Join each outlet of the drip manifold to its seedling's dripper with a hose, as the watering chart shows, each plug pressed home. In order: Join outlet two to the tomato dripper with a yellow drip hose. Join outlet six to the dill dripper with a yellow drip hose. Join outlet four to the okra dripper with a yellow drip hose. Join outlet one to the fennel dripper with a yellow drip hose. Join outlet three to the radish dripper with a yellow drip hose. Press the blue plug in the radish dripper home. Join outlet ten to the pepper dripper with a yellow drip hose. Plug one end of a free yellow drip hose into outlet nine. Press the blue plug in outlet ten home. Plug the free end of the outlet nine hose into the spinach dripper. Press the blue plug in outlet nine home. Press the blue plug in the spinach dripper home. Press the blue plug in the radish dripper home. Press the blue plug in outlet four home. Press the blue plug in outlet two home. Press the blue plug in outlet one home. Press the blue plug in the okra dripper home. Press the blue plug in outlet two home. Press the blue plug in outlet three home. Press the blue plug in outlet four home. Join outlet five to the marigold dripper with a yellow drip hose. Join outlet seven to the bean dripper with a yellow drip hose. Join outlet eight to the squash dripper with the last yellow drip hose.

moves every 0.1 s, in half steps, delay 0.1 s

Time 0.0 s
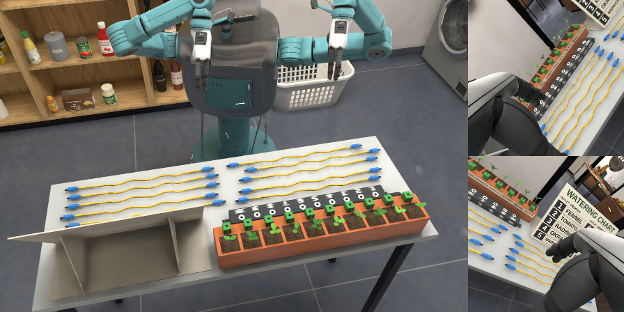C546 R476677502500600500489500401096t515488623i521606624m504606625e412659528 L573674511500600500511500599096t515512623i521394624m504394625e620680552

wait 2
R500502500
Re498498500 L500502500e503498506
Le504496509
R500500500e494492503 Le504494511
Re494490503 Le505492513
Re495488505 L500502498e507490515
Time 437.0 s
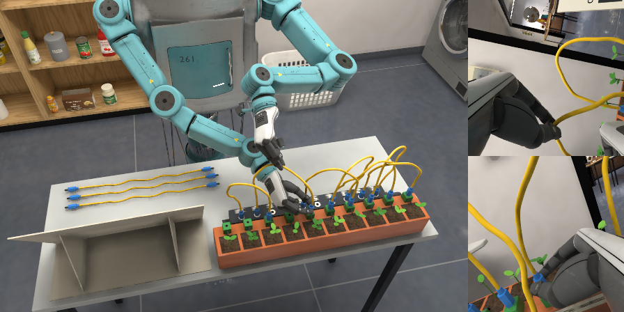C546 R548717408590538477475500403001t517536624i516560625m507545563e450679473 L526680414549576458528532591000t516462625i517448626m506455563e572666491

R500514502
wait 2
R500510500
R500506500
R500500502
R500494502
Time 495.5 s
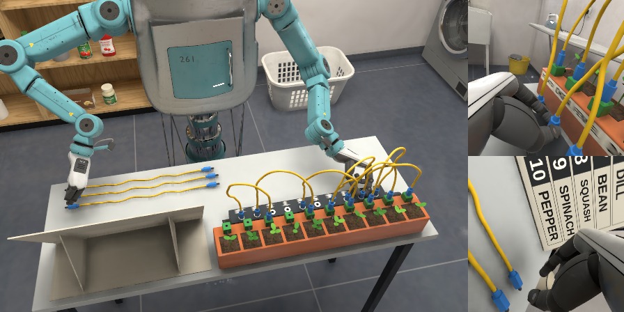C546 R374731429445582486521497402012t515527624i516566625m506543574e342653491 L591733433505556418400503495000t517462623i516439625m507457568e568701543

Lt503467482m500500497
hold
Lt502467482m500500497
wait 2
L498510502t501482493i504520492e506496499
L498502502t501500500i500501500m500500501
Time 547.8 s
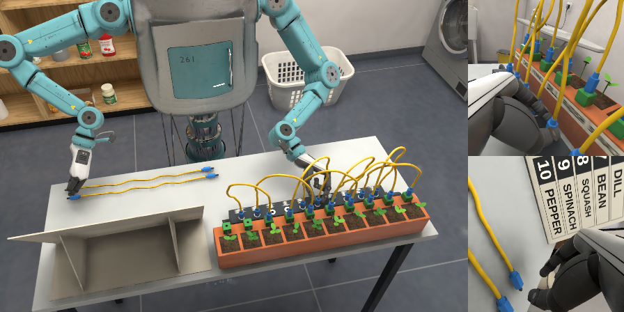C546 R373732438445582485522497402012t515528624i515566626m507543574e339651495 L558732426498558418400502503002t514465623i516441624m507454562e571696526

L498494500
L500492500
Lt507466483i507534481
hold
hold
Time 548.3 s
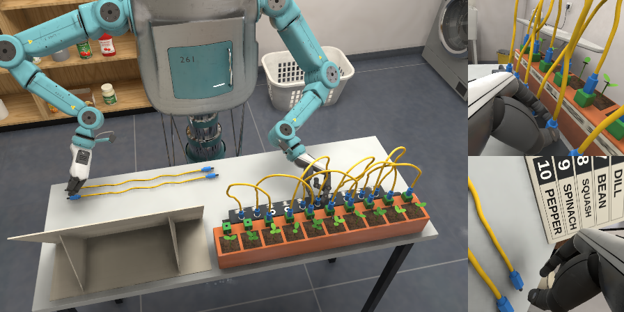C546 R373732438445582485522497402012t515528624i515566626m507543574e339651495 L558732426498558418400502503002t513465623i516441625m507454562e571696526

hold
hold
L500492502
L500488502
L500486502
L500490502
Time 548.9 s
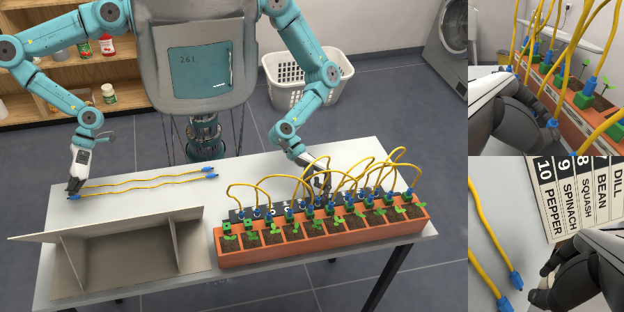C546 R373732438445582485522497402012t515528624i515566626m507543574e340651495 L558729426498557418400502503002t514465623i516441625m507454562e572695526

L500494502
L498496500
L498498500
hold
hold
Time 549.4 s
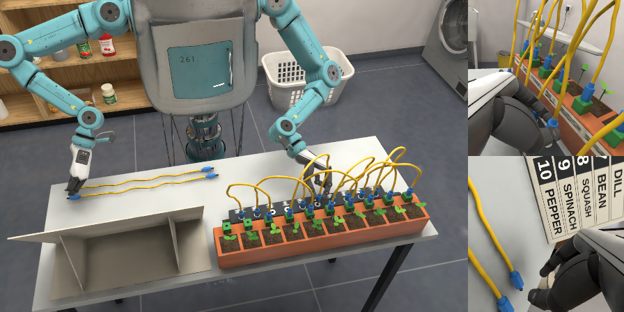C546 R373732438445582485522497402012t515528624i515566626m507543574e340651495 L558728426498558418400502503002t514465623i516441625m507454562e572695526

hold
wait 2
L500504500499502504500
L498506502497500507500
L500506502499500504500
L500504500t507466483
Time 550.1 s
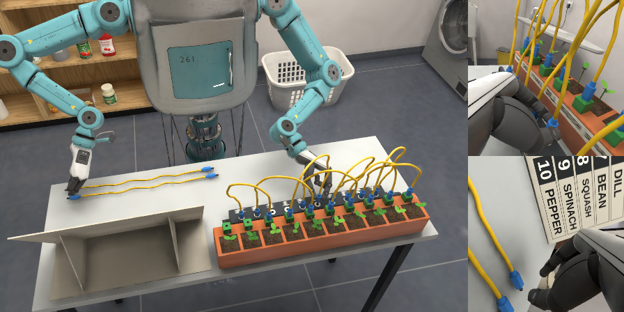C546 R373732438445582485522497402012t515528624i515566626m507543574e340651495 L558729426496557418400499504002t514465623i516441625m507454562e572695527

L500504500
L498506500
L500506500
L500506500
L500508500
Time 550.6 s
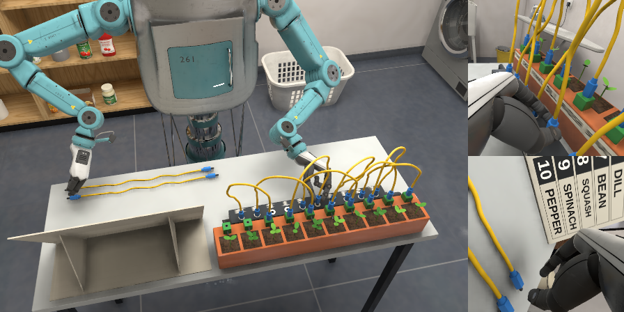C546 R373732438445582485522497402012t515528624i515566626m507543574e340651495 L558730426496557418400499504002t516465623i516441625m507454562e572695527

L500508500
L498508500500500502500
hold
hold
hold
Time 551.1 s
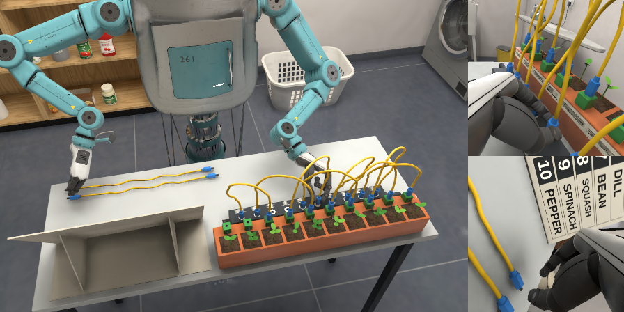C546 R373732438445582485522497402012t515528624i515566626m507543574e340651495 L558731426496556418400499504002t516465623i516441625m507454562e572696527

hold
L498508500
L498512500
L496514501
L496514501
L496514501
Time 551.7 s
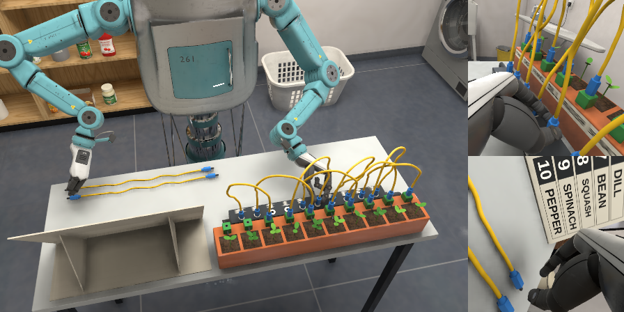C546 R373732438445582485522497402012t515528624i515566626m507543574e340651495 L558732426496556417400499504002t517465623i516441625m507454562e571696527

L496516501
L496516501
L496516501
L496514501
L496514503
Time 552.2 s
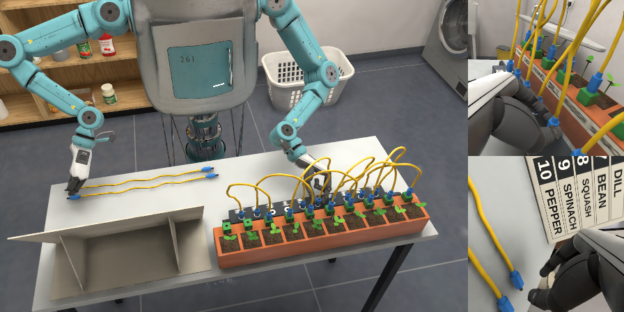C546 R373732438445582485522497402012t515528624i515566626m507543574e340651495 L558733426496556417400499504002t517465623i516441625m507454562e571696527

L496516501
L496518501
hold
hold
L498514502
L498508502
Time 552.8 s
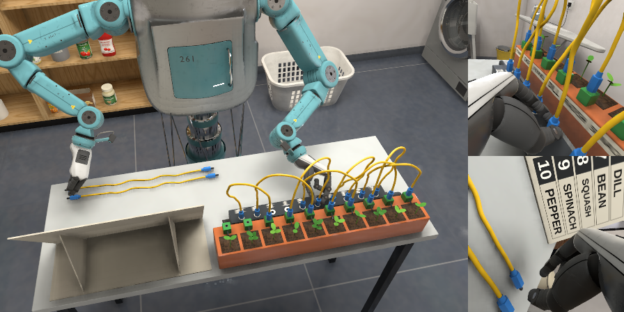C546 R373732438445582485522497402012t515528624i515566626m507543574e340651495 L558733426497555417400499504002t517465623i517441625m507454562e571696528

L496502501
L496498501
L498492500
L498490500
L498488500
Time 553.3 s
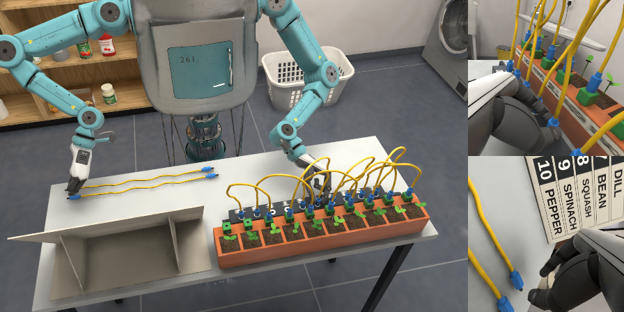C546 R373732438445582485522497402012t515528624i515566626m507543574e339651495 L558732426496557418400498504002t515464623i516441625m507454562e571696528

L498492500
L498494500
hold
L498496502
hold
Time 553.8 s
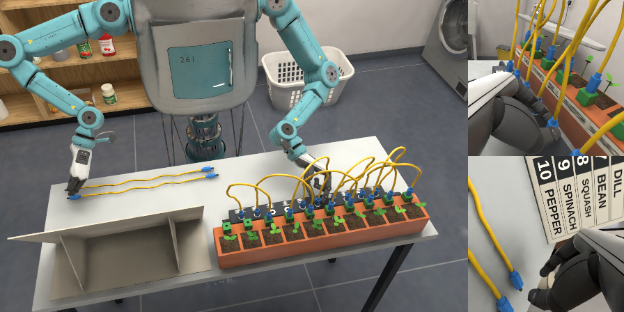C546 R373732438445582485522497402012t515528624i515566626m507543574e339651495 L558732426496557418400498504002t515464623i516441625m507454562e571696528

hold
L498498500
L498504502
L498510502
L498514502
L498518502
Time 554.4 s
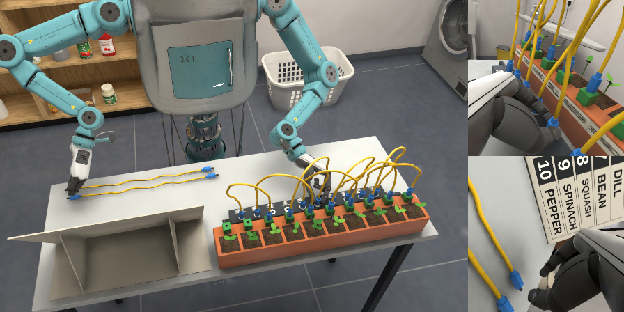C546 R373732438445582485522497402012t515528624i515566626m507543574e340651495 L558733426496556417400499504002t516464623i516441625m507454562e571697528

L498520502
hold
hold
hold
hold
L496516503e503496495
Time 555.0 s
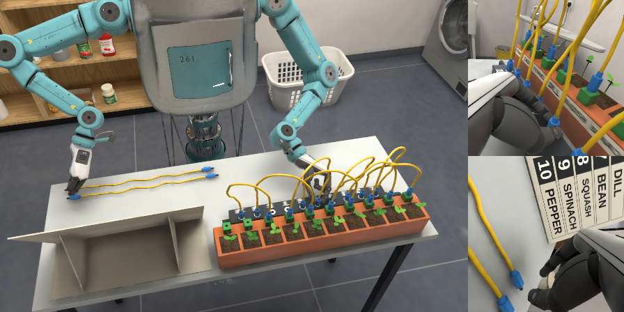C546 R373732438445582485522497402012t515528624i515566626m507543574e340651495 L558733426496555417400499504002t518465623i517441625m507454562e570697528

Le514486485
Le520478478
Le520474476
Lt502474489i505527487e516476479
L496508503t500491497i501510497
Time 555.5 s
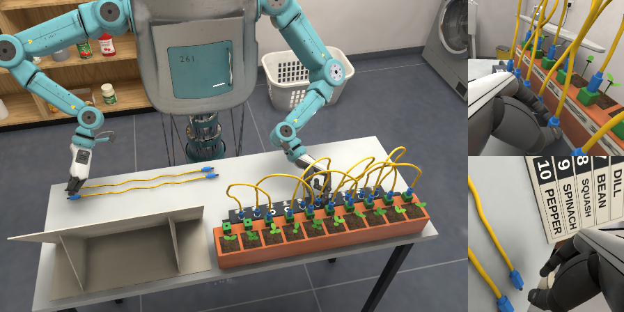C546 R373732438445582485522497402012t515528624i515566626m507543574e340651495 L558733426497555417400499504002t517465624i516441625m507454562e575691523

L496500503t500501500i500499500
L496500503i501499500
L499500504t501502500i501499500
L500500512502500498500t500502500i500499500
L504500522501500496500t500504500i500498500
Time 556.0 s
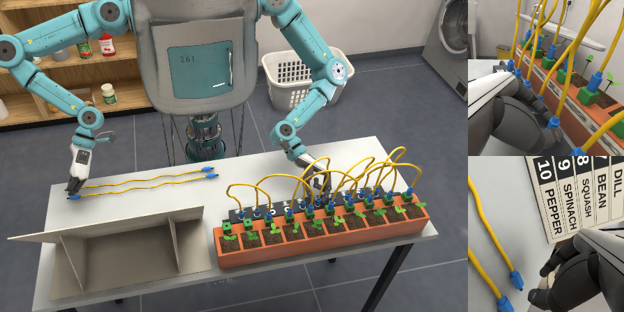C546 R373732438445582485522497402012t515528624i515566626m507543574e340651495 L558733427496557418400499504006t517467624i517438625m507454562e576690523

L503496528499500496500t500503500i500498499
L500492535499500496500t499503500i499499500m500501504
L493482538i499499500m500501506
L487474541t499502501
L480468543502502498500m499499504
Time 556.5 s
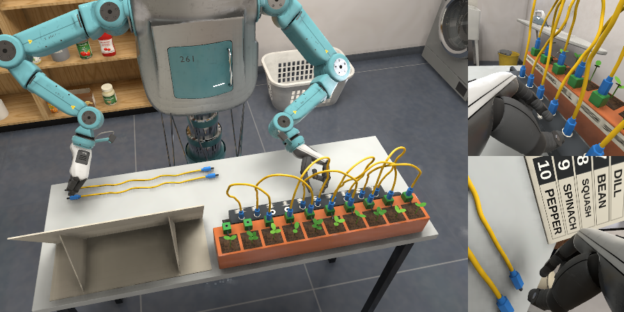C546 R373732438445582485522497402012t515528624i515566626m507543574e340650495 L557728438498557418400502504011t516471624i516435625m507456568e579689529

L473466542504502497500t499501500m499499504
L471470530509508492500t499500500m499500502
L474478515515514485500i499500500m500500502
L481486506521516482500m500500502
L482490501523518481500e508486478
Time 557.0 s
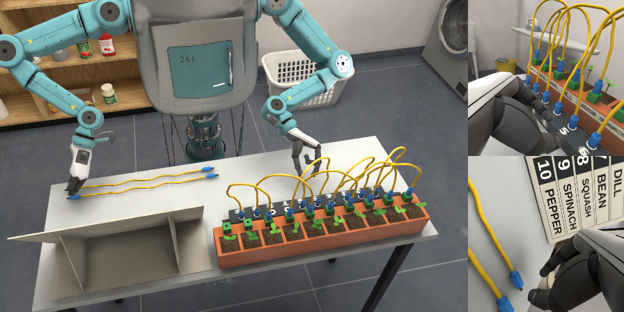C546 R373732438445582485522497402012t515528624i515566626m507543574e340651495 L550722444497567426402512515012t515472624i515435625m506455572e581688530

L484492501525518479500
L486492499525520479500m500501501
L486492499525520481500
L486492499523520481500m500501501
L486494499523518479500m500500501
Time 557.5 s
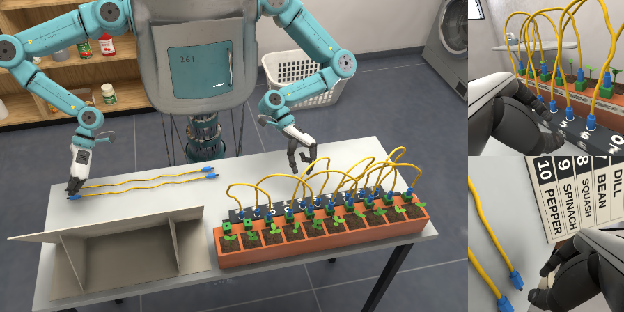C546 R373732438445582485522497402012t515528624i515566626m507543574e340651495 L547721445499581441409524535011t515472624i515435625m506456573e582685525

L486494499525518479500m500500501
L485494497525520479500m500500501
L485494497525520479500
L481496497525518479500e494488469
L479496498525518481500e491488465
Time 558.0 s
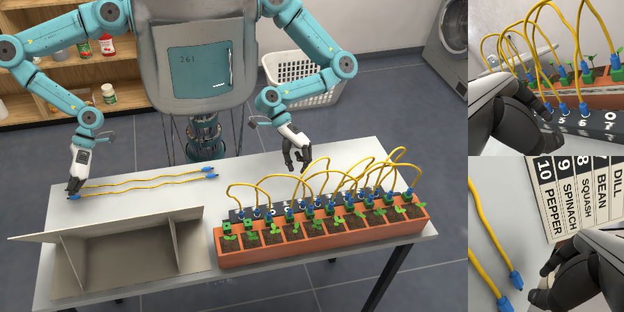C546 R373732438445582485522497402012t515528624i515566626m507543574e340651495 L542720445509592462424531558011t515472624i515435625m506456574e581682517

L479498498523520481500
L475500499523520479500
L474500501525518479500
L468500502525518481500
L460500503525520479500
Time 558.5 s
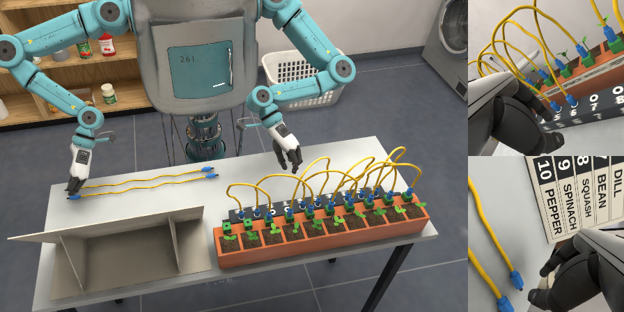C546 R373732438445582485522497402012t515528624i515566626m507543574e340651495 L536720446520596479440529575011t515472624i515435625m506456574e577681509

L454502507523520479500
L449502508523518481500
L444504504521516484500e461474434
L438504506521516484500e460416398
L438504506521516482500e447398392
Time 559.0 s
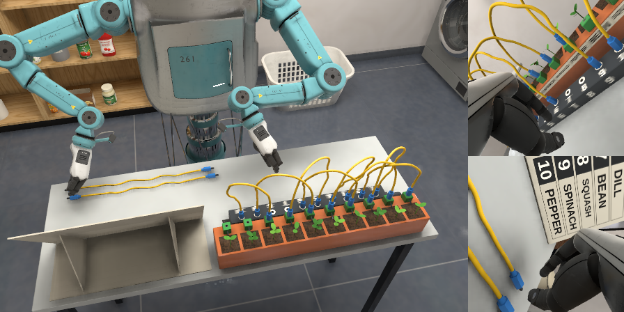C546 R373732438445582485522497402012t515528624i515566626m507543574e340651495 L522721448535594494459521589011t515472624i515435625m506456574e566674492

L434504508523516481500e426420412
L421508513525518481500e407446430
L413508514523518481500e398464446
L411508515519514484500e397476462
L415510516516512489500e404488477
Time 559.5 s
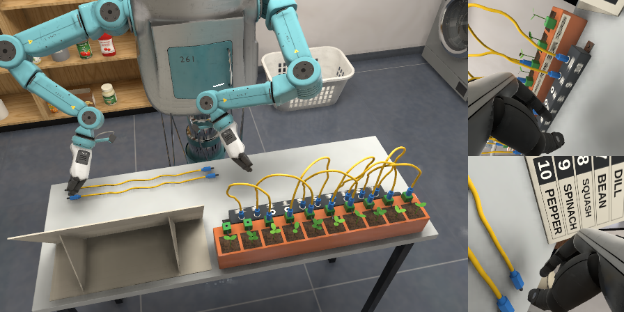C546 R373732438445582485522497402012t515528624i515566626m507543574e340651495 L500722452552585505477508597011t515472624i515435625m506456574e541660474

L422514517511508494500e414500488
L430518515507506497500e426510498
L439520513506504497500e438516504
L450522514504504497500
L456522512
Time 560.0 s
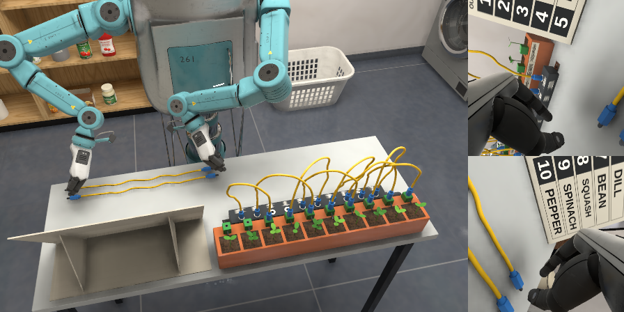C546 R373732438445582485522497402012t515528624i515566626m507543574e340651495 L483728457556582508482503598011t515472624i515435625m506456574e521663474

L461520511
L469516510500500500500
L477514506
L482510503e485516509
L488508502e493514507
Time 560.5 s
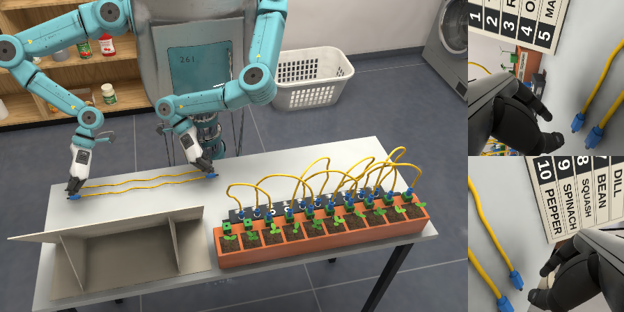C546 R373732438445582485522497402012t515528624i515566626m507543574e340651495 L477731458557582508482503598011t515472624i515435625m506456574e514667477

hold
L498500500500502500500
L500500500
hold
R500504500 L502504500
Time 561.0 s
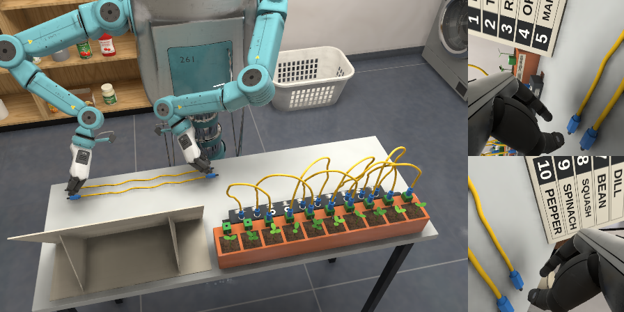C546 R373732438445582485522497402012t515528624i515566626m507543574e339651495 L476732459557582508483503598011t515472624i515435625m506456574e513668477

R502512500 L502512498
R502520500 L500520498e500520510
R502520500 L500522498e499526514
R502518500 L501520496e500522512
R502514500500500502500 L501518496e500518508
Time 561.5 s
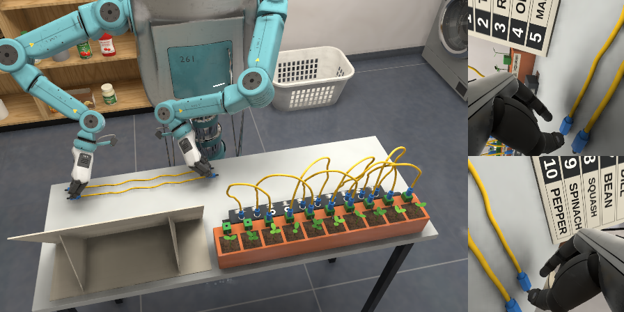C546 R374736438445582485522497402012t515528624i515566626m507543574e341653493 L476737458557582508483503598011t515472624i515435625m506456574e513672480

R502512500 L500514500500500500500e499514506
Le499508504
L500500500
hold
hold
R500504500 L500506498
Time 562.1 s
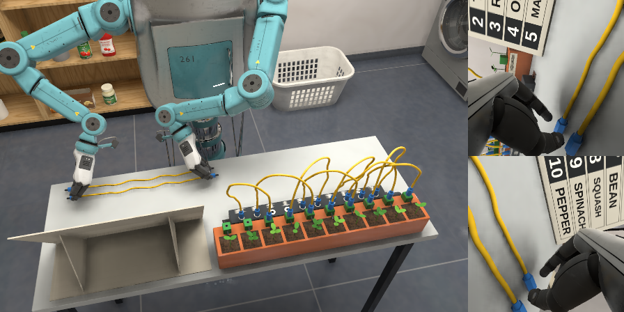C546 R374737438444582485522497402012t515528624i515566626m507543574e341654493 L476738458557582508483503598011t515472624i515435625m506456574e513674480

R500510500 L502510498e500512508
R500512500 L500512498e500518510
R500512500 L500512498e500518510
R500510500 L500512500e500516508
R500508500 L500510500e500514508
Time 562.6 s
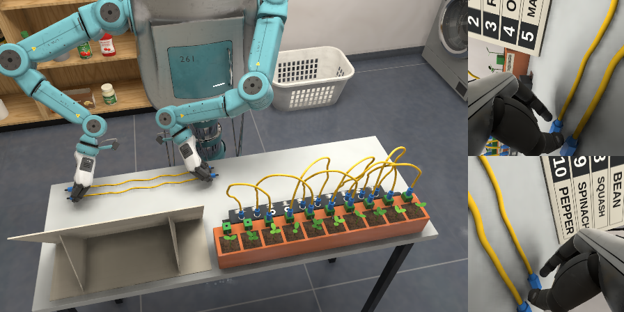C546 R374740438444582485522497402012t515528624i515566626m507543574e342656492 L476741457557582508483503598011t515472624i515435625m506456574e513678483

R500506500 Le500514508
L500504498
R500502500
L502504500
hold
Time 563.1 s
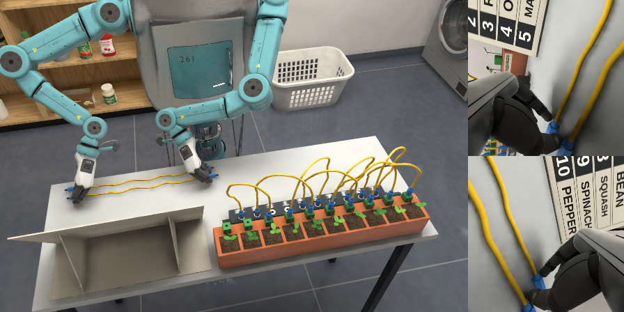C546 R374741438444582485522497402012t515528624i515566626m507543574e342657492 L476741457557582508483503598011t514472624i515435625m506456574e513679484

Lt502500500
Lt503500500
hold
Rt500502500i500497500 Lt502497500i500502500
Rt500505500i500494500 Lt502495500i501504500e501510506
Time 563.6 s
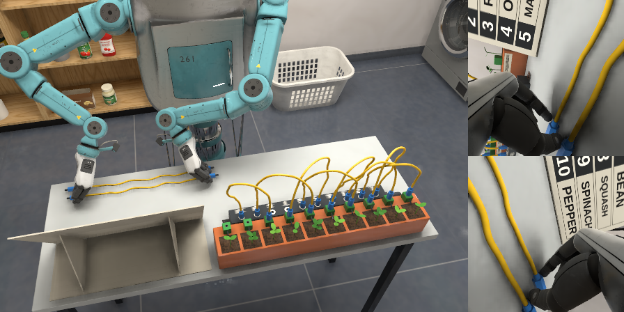C546 R374741438444582485522497402011t515528624i515565626m507543574e342657492 L476741457557582508483503598011t514472624i515435625m506456574e513679484

R498502500 Li501505500
Rt500504500i501494500 Lt502495500i501505500
R500502500t501504500i501494500 Lt501495500i500505500
Rt501506499i501493498 Li500506500
Rt503520493i504479491m500500497 L500504502t501500500i500503500
